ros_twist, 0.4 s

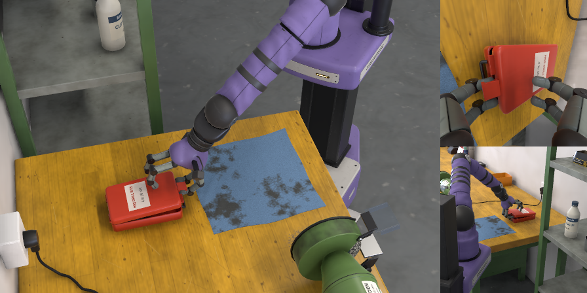R 712 -68 49, 40 -40 -82, 58 -58 57, 55, tips 18 -35 130, 18 36 130, -18 36 130, -18 -34 129. Camera 1510 580 1201, -60 -37 -71, -52 86 -1

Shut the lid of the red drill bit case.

twist: {linear: {x: -0.033, y: 0.031, z: -0.014}, angular: {x: 0.00, y: 0.00, z: 0.00}}
gripper: {position: 0.048}
thumb: {thumb_x: 0.000, thumb_y: 0.006, thumb_z: 0.001}
index: {index_x: 0.000, index_y: -0.004, index_z: 0.000}
middle: {middle_x: 0.000, middle_y: -0.005, middle_z: 0.001}
ring: {ring_x: 0.000, ring_y: 0.002, ring_z: 0.002}
